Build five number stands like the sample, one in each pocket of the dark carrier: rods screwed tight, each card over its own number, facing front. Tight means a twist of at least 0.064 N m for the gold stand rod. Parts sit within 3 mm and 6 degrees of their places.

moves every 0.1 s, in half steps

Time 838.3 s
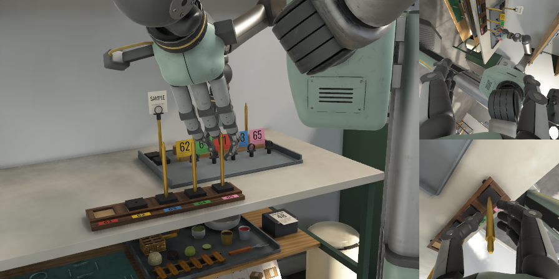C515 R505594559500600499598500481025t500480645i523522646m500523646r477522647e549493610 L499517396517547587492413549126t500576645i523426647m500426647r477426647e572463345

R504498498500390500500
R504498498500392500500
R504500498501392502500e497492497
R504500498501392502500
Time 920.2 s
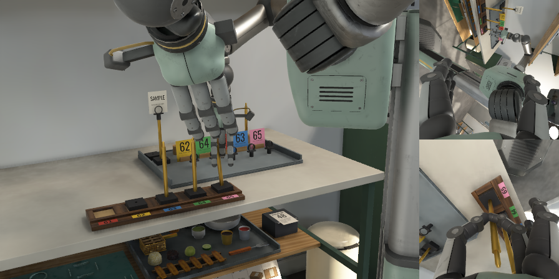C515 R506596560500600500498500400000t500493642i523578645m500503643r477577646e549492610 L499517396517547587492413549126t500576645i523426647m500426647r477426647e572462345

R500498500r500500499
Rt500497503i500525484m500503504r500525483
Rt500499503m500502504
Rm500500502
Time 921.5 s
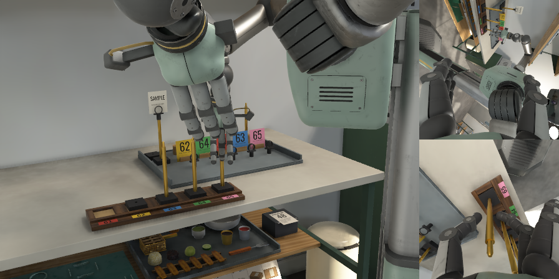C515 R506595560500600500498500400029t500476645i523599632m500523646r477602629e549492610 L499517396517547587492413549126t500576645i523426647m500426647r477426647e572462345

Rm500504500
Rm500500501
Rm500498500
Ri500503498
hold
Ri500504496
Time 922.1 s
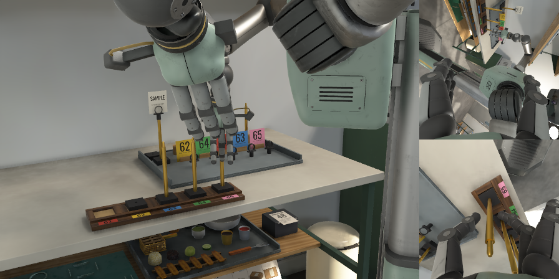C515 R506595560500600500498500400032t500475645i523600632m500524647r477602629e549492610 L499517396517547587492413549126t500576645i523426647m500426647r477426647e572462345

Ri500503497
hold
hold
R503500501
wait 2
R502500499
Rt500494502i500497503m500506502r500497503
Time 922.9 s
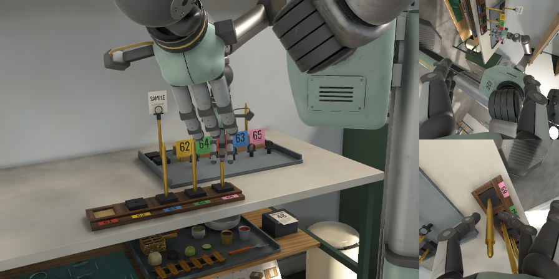C515 R506596560500600500498500400032t500475645i523602629m500524647r477602629e549492610 L499517396517547587492413549126t500576645i523426647m500426647r477426647e572462345

Rt500478505i500488509m500520504r500489509
Rt500462503i500479514m500538502r500479514
Rt500457498i500476514m500541498r500478513
Rt500469496i500482509m500527497r500482509
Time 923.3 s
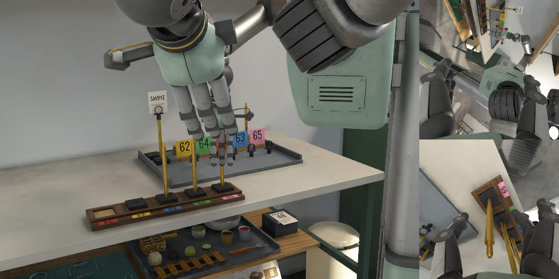C515 R506596560500600500498500400096t500444650i523584642m500557650r477584642e549492610 L499517396517547587492413549126t500576645i523426647m500426647r477426647e572462345

Rm500517496
Rt500491497
Rm500504499
Rt500498499i500498501m500499500r500497501
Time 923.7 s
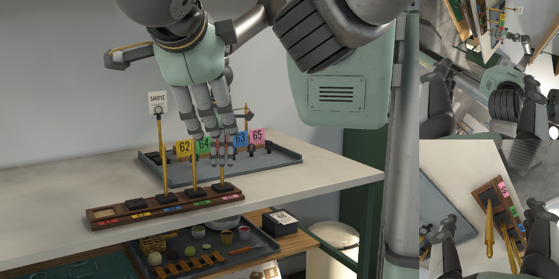C515 R506596560500600500498500400126t500427646i523574646m500574647r477575646e549492610 L499517396517547587492413549126t500576645i523426647m500426647r477426647e572462345

R508498503498498501500t500503499i500494500m500495500r500494500
R514498507498494501500t500507499i500491500m500491500r500491500
R523500512501488502500t500510500i500490500m500490500r500490500
R532500519501480502500t500510500i500490500m500490500r500490500
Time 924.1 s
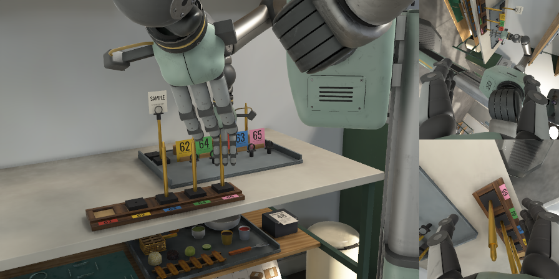C515 R508596561499600500503500400114t500433645i523565647m500565647r477565647e552493611 L499517396517547587492413549126t500576645i523426647m500426647r477426647e572462345

R539500529500474500500t500508500i500490500m500490500r500490500
R542500541500472500500t500507500i500489500m500489500r500489500
R535500559500474500500t500506500i500489500m500489500r500489500
R525498576500478500500t500506500i500489500m500489500r500489500
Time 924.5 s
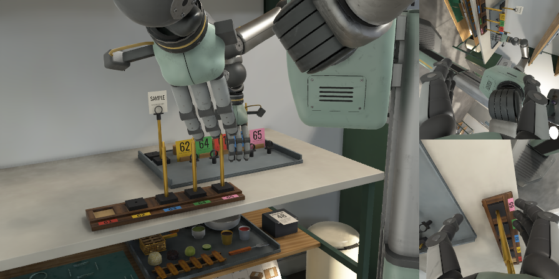C515 R516596570499600500522500403092t500442646i523552647m500552647r477552647e567496614 L499517396517547587492413549126t500576645i523426647m500426647r477426647e572462345

R510500587500484500500t500507500i500488500m500489500r500489500
R501502591500486500500t500508499i500488500m500489500r500489500
R494500590502488499500t500509499i500490500m500490500r500489500
R489498588502490499500t500510500i500495500m500495500r500495500
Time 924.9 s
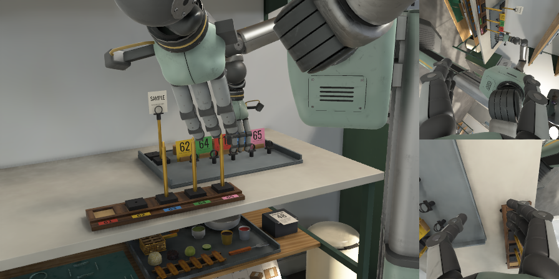C515 R517596589499600499533499406072t500449645i523538647m500539647r477539647e580499615 L499517396517547587492413549126t500576645i523426647m500426647r477426647e571462345

R484500588502492499500t500510500i500497500m500496500r500496500e512496501
R485500585501492502500t500510500i500498500
R484500588501492502500t500501500i500497500m500497500r500497500
R484504588502494499500t500511499i500492499m500492499r500492499
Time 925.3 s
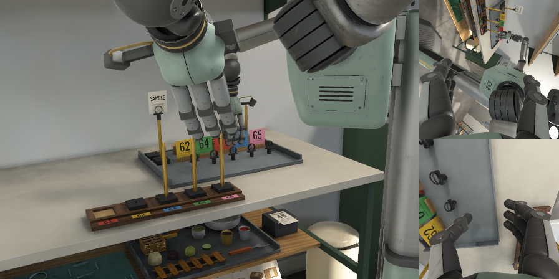C515 R513596608499600499539499408059t500459645i523535647m500535647r477536647e581498615 L499517396517547587492413549126t500576645i523426647m500426647r477426647e571462345

R481502591502492499500t500502500i500499500m500500499r500499500
R481500587501492502500t500502500m500501500
R483502586501492502500t500501500i500504500m500504500e471488498
R482502584503492501500t500501500i500502500r500502500
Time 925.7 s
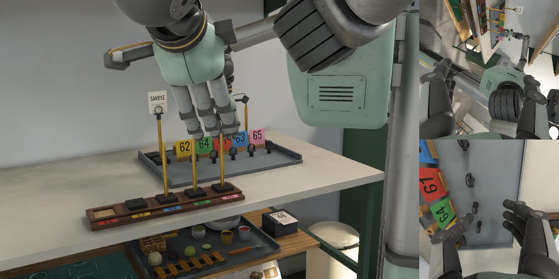C515 R509598628499600499544499410054t500462645i523534647m500534647r477534647e576497615 L499517396517547587492413549126t500576645i523426647m500426647r477426647e572463345

R481498576503494501500m500501500e462500497
R485500566502496499500
R488500553502496499500
R492498541501496502500
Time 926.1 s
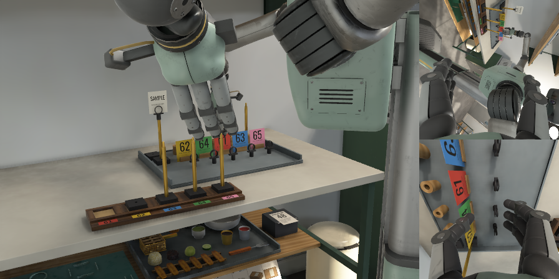C515 R505598643500600499548500412055t500463645i523535647m500535646r477535647e567497614 L499517396517547587492413549126t500576645i523426647m500426647r477426647e572464345

R497500528
R499500513
R501498506502498499500
R501498502
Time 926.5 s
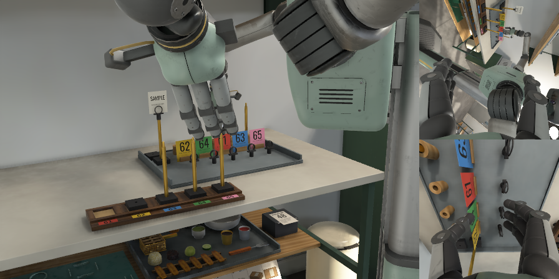C515 R505598647499600499549500413055t500463645i523535647m500535646r477535647e564497614 L499517396517547587492413549126t500576645i523426647m500426647r477426647e572464345

hold
R502500499
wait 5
R501498497
hold
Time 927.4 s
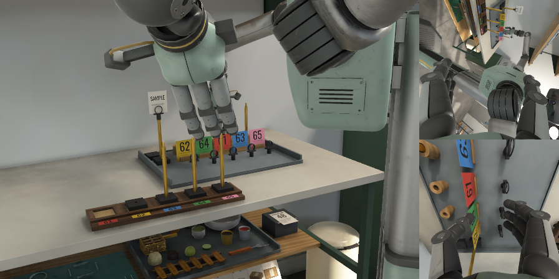C515 R505598647499600500550500413055t500463645i523535647m500535646r477535647e564497614 L499517396517547587492413549126t500576645i523426647m500426647r477426647e572464345

hold
hold
B502500500
B511499500
R499498498 B525497500
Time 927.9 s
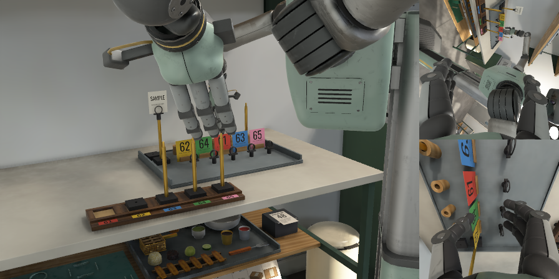C515 R503597648499600500550501413055t500463645i523535647m500535646r477535647e563497615 L498517396517547587492413549126t500576645i523426647m500426647r477426647e570464346

B537495500
B546494500
B552494500
B552494500
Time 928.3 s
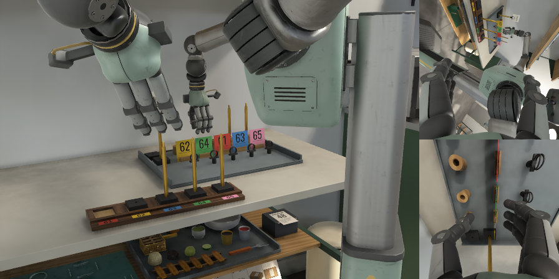C515 R482598657500600500550500413055t500463645i523535647m500535646r477535647e545497623 L477517406517547587492413549126t500576645i523426647m500426647r477426647e553464354

B548494501
B541495501
B532496500
B518498500
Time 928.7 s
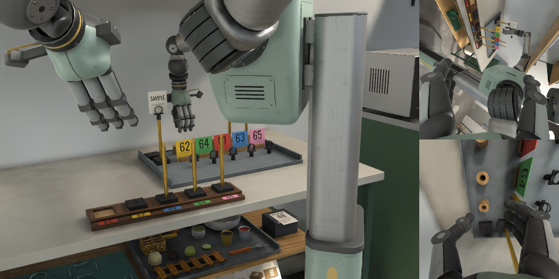C515 R467598664500600500550500413055t500463645i523535647m500535646r477535647e529497631 L462517413517547587492413549126t500576645i523426647m500426647r477426647e537463362

R505496498
hold
hold
hold
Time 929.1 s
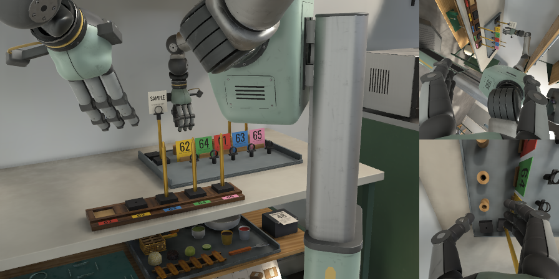C515 R468597664499600500550500413055t500463645i523535647m500535646r477535647e528497631 L464517412517547587492413549126t500576645i523426647m500426647r477426647e536463363

hold
hold
hold
hold
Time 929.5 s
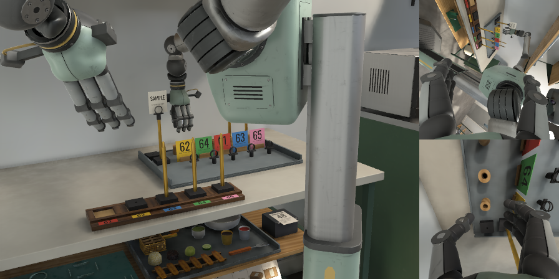C515 R467598664500600500550500413055t500463645i523535647m500535646r477535647e527497631 L462517413517547587492413549126t500576645i523426647m500426647r477426647e535464362

hold
R499500498
R490506498
R479512496e477514497 L497500499
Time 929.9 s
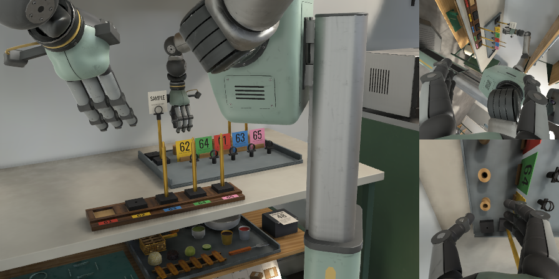C515 R466599664499600500550500413055t500463645i523535647m500535646r477535647e526497631 L463517413517547587492413549126t500576645i523426647m500426647r477426647e535464362

R471516493
R464522492500498500500
R459522492
R457524491
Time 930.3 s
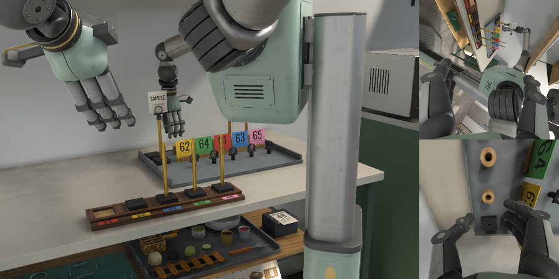C515 R457604663500600500551500414055t500463645i523535647m500535646r477535647e517501629 L462517413517547587492413549126t500576645i523426647m500426647r477426647e535463362

R455524487
R455526483
R456528480
R459528477500498500500
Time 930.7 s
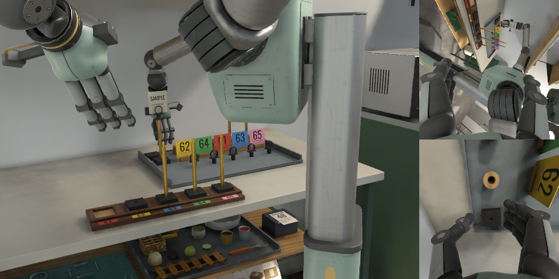C515 R447610659500600499551500414055t500463645i523535647m500535646r477535647e506505625 L462517413517547587492413549126t500576645i523426647m500426647r477426647e535463362

R463524475
R470522476
R475520478501500502500
R488514488
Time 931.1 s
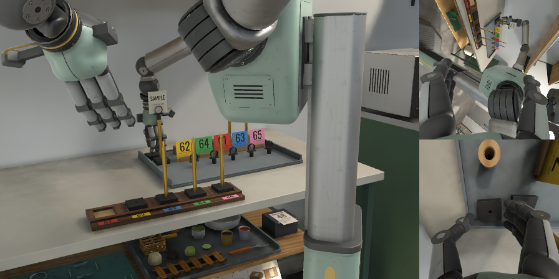C515 R440615654500600500551500414055t500463645i523535647m500535646r477535647e499509622 L462517413517547587492413549126t500576645i523426647m500426647r477426647e535463362

R498508495
R502504499
R500502500
hold
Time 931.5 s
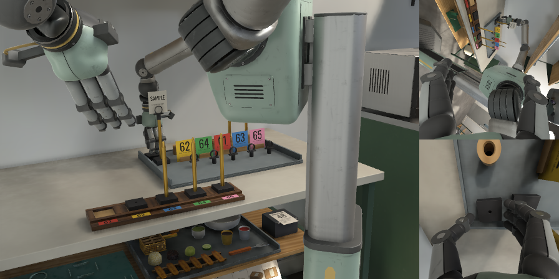C515 R440617654499600500551500414055t500463645i523535647m500535646r477535647e498510621 L462517413517547587492413549126t500576645i523426647m500426647r477426647e535463362

R500500500
hold
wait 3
R502500499
R504504498
